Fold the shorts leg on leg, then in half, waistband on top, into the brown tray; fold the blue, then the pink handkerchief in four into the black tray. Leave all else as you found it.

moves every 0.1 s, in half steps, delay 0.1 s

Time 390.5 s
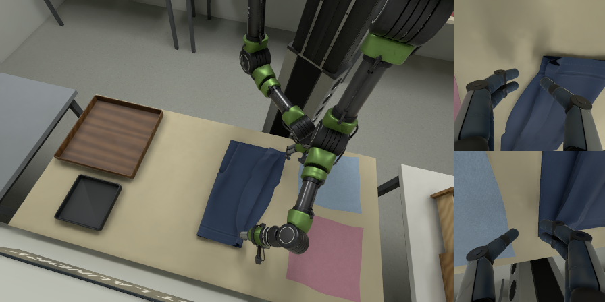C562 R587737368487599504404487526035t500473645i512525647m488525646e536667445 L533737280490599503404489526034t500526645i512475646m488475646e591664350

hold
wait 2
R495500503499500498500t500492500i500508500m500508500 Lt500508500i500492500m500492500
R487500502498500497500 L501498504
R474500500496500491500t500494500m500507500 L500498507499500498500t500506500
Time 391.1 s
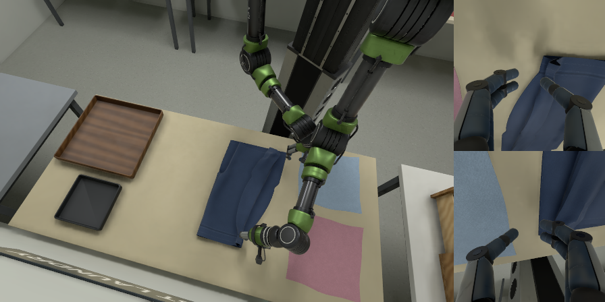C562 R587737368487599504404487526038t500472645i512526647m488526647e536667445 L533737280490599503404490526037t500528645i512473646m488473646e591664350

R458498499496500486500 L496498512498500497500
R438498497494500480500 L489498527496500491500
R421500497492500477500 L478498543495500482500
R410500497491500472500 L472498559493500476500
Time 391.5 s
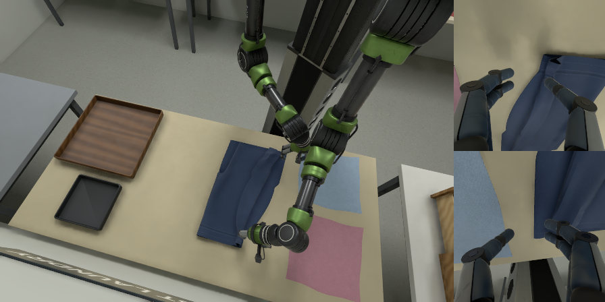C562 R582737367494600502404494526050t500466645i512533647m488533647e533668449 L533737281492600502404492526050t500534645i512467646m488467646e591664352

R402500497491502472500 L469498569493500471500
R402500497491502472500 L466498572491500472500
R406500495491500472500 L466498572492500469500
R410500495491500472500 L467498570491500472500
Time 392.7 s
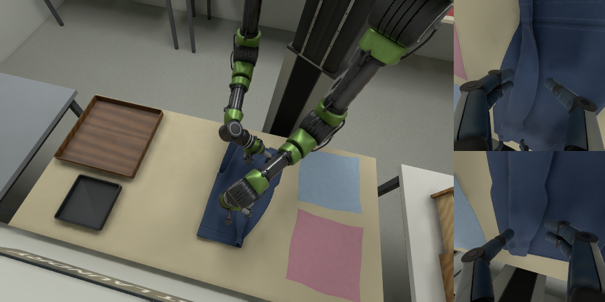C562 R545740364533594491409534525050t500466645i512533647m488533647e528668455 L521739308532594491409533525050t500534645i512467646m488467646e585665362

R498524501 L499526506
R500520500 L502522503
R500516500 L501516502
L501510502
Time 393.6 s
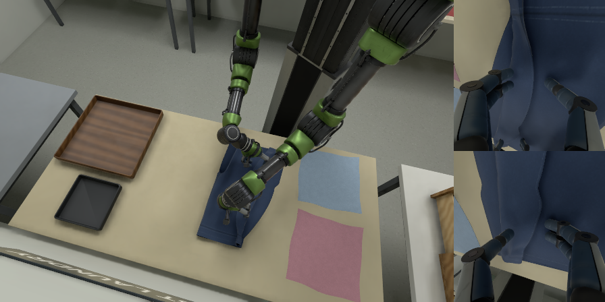C562 R544745364533594490409534524050t500466645i512533647m488533647e528668453 L520745309533594491409534525050t500534645i512467646m488467646e583665361

R522498497 L521500496
R528498496 L524500493
R534500494 L529498493
R537500490 L530498495
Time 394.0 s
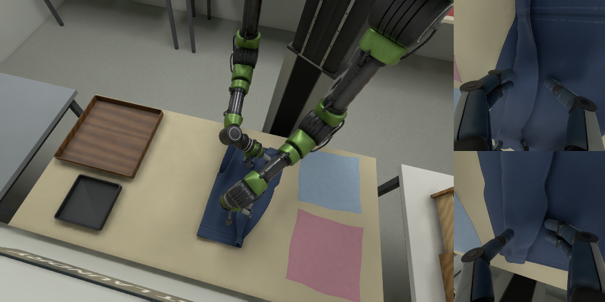C562 R547745364533594491409535525050t500466645i512533647m488533647e528668452 L523746308533594490409534524050t500534645i512467646m488467646e585665362

R539500491 L532498494
R538498492 L532500494
R538498492 L533500492
R537498490 L533498492
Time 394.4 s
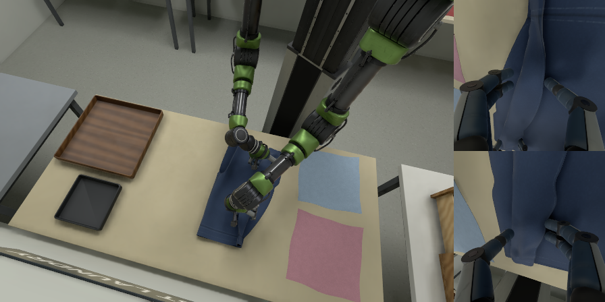C562 R553746362533594491409534525050t500466645i512533647m488533647e528668451 L527746307533594490409534524050t500534645i512467646m488467646e588666363

R539498491 L533498492
R539498491 L533498495
R539498491 L533500495
R539498491 L532498494
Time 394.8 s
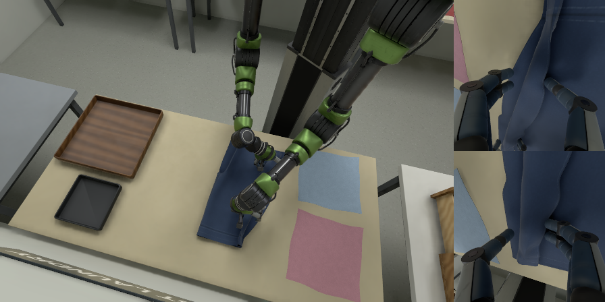C562 R559745360533594491409534525050t500466645i512533647m488533647e529668450 L533746305533594490409534525050t500534645i512467646m488467646e591667365

R538500492 L532498494
R538500492 L533498492
R538498492 L533498492
R538496492 L532496494
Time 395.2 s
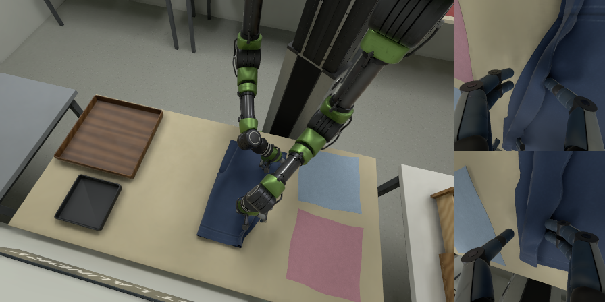C562 R565746359533594491409534525050t500466645i512533647m488533647e529668448 L538746304533594490409534525050t500534645i512467646m488467646e593667366

R538494492 L532496494
R538494492 L532494494
R538492492 L533492492
R538490492 L533490492
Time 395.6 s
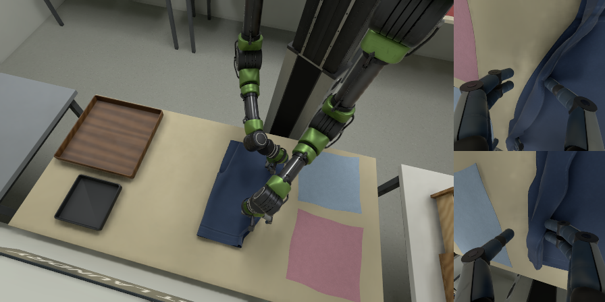C562 R571745357533594491409534525050t500466645i512533647m488533647e530667446 L543745303533594490409534525050t500534645i512467646m488467646e595667368

R538488492 L532488494
R538488492 L532486494
R538488492 L530486495
R536488493 L530488495
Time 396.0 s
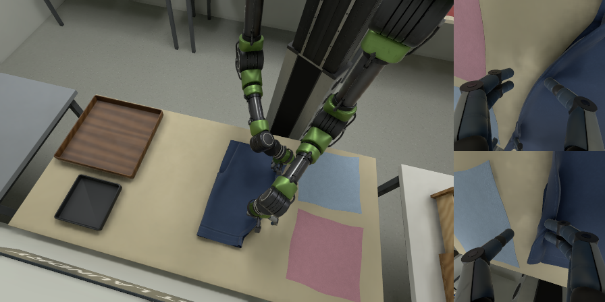C562 R578743355533594491409534525050t500466645i512533647m488533647e531667445 L548744301533594490409534525050t500534645i512467646m488467646e598668369

R528488496 L524488496
R521490496 L519490497
hold
hold
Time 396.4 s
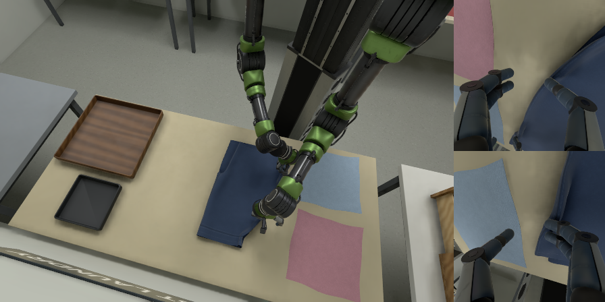C562 R582742354533594491409534525050t500466645i512533647m488533647e532667443 L552742300533594490409534525050t500534645i512467646m488467646e599668371

hold
hold
R498498504t500508500i500495500m500492500 L494494499
R494496506501500502500t500510500m500490500 L485486495
R488492510t500505500i500495500m500495500 L467476486
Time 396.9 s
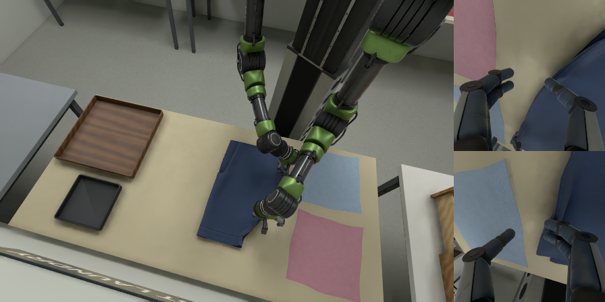C562 R583741354533594491409535525043t500470645i512531647m488529647e532667443 L553741299533594490409534525050t500534645i512467646m488467646e599668371

R478490514501500504500t500504500i500495500m500496500 L449470476
R468488521502500506500i500495500 L429466465
R457486526501500509500i500499500 L415468458
R444484532502500511500t500508498i500495499m500494499 L405474455
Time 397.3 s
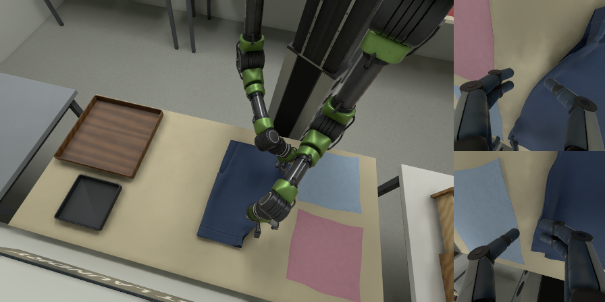C562 R579740356531595492409532525032t500475645i512525647m488524647e531667445 L544737295533594490409535525050t500534645i512467646m488467646e595667366

R434484538502500511500t500502500i500498500m500498500 L404482453503498501500
R426484544503500512500t500499500m500501500 L409490457
R421484547504500514500t500496501m500502500 L416496460
R418486549505500516500 L428502466
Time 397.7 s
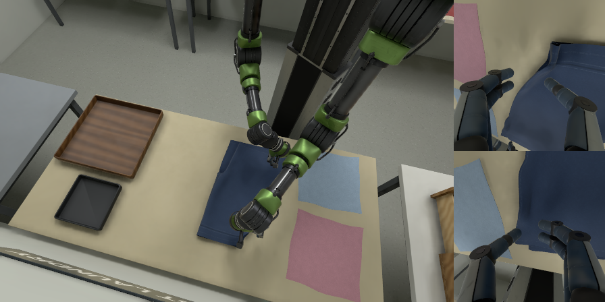C562 R568737362525596493407526525028t500478645i512523646m488522646e530668453 L529735287534594492409535524050t500534645i512467646m488467646e584663354

R417488548505500516500 L440510470
R417492548504500514500 L455518479
R417494548503500515500 L470524487
R419496548503500515500 L483528492
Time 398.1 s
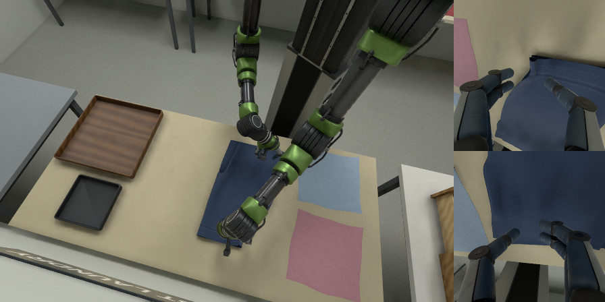C562 R554736369518598495405518526030t500476645i512523647m488523646e529668460 L519737282534594492409535524050t500534645i512467646m488467646e574658345

R423498546504500514500 L493528497
R428498543504500514500 L498524501
R431500541504500514500 L501520502
R436500537503498512500 L504512499
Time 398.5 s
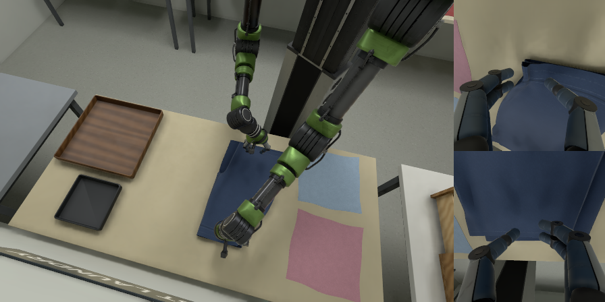C562 R541735376510599497404511526030t500476645i512523647m488523646e530668467 L518741282533594492409534524050t500534645i512467646m488467646e571655342

R439504535503500512500 L513506498
R446506531502500511500 L521502496
R452510529504500509500 L530500495
R462514525503500508500 L535500491
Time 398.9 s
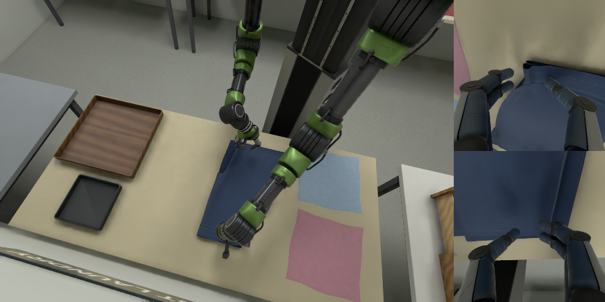C562 R531736382504600498404505526030t500476645i512523647m488523646e532667470 L520743281533594492409534524050t500534645i512467646m488467646e572656342

R465516520503500508500 L538500492
R475518517 L538500492
R482520512501500504500 L538500492
R488522508 L538500492
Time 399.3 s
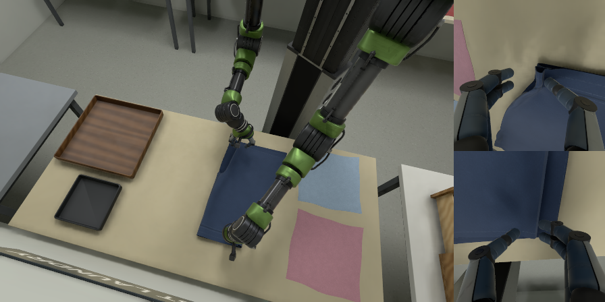C562 R526739385501600500404501526030t500476645i512523647m488523646e533667471 L525743279533594492409534524050t500534645i512467646m488467646e575657343

R493522504 L538498492
R497522502 L538492492
R499520503 L536484493
R501518502 L538474492
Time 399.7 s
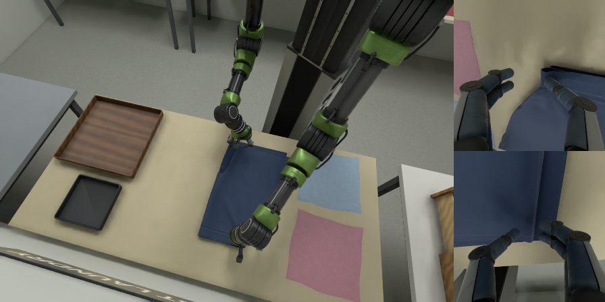C562 R524743385500600500404500526030t500476645i512523647m488523646e533667471 L531743278533594492409534524050t500534645i512467646m488467646e578659344

R501516502 L536462493
R501512502 L532458494
R501510502 L526464495
R501506502 L515476497
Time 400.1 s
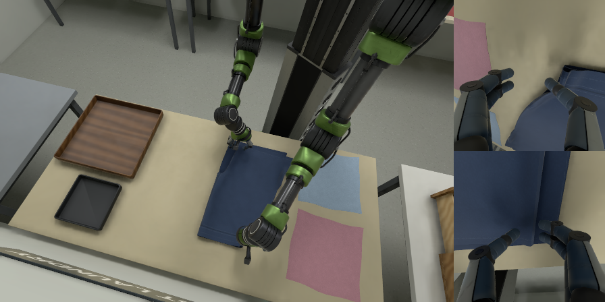C562 R524745385500600500404500526030t500476645i512523647m488523646e533667470 L537737276533594492409534524050t500534645i512467646m488467646e582661346

hold
L503494501
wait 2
R501506502
R503512501
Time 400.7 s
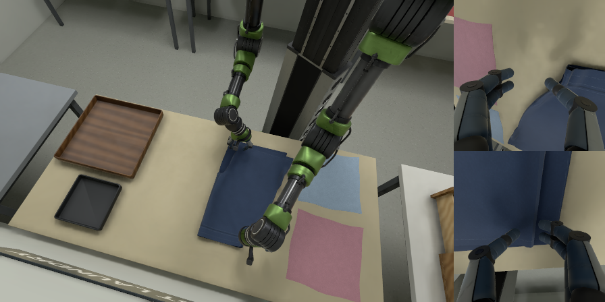C562 R524746385500600500404500526030t500476645i512523647m488523646e533667470 L538735276533594492409534524050t500534645i512467646m488467646e583661347

R503516501
R503516501
R503512501
hold
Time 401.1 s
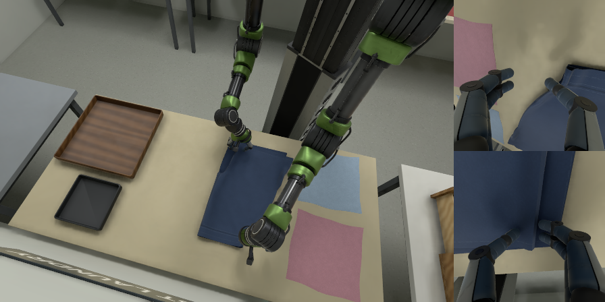C562 R525748385500600500404500526030t500476645i512523647m488523646e532668469 L538735276533594492409534524050t500534645i512467646m488467646e583661347

hold
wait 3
R499502503
hold
R501504502
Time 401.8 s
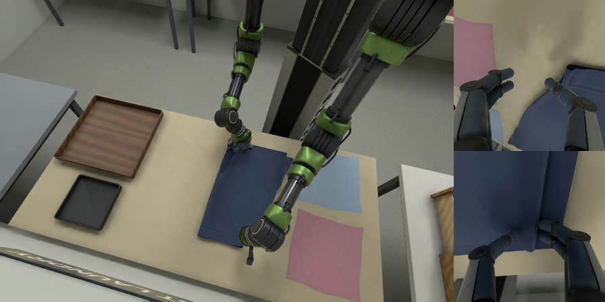C562 R525749385500600500404500526030t500476645i512523647m488523646e532668469 L538735276533594492409534524050t500534645i512467646m488467646e583661347

R501502502
hold
hold
R503500501t500504500i500496500m500497500
R506500501i500495500m500496500
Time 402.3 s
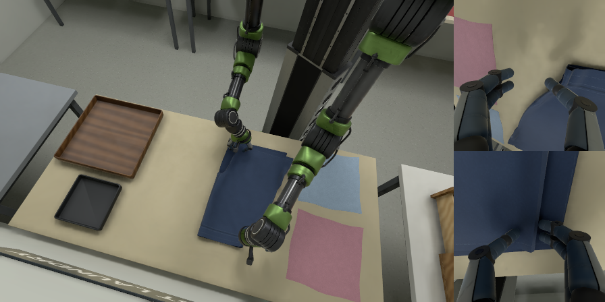C562 R525749385500600500404500526030t500476645i512523647m488523646e532668469 L538735276533594492409534524050t500534645i512467646m488467646e583661347

R507500500t500505500i500495500
R507500500t500505500i500495500m500496500
R507500500t500505500i500495500m500496500
R507500500t500505500i500495500m500496500
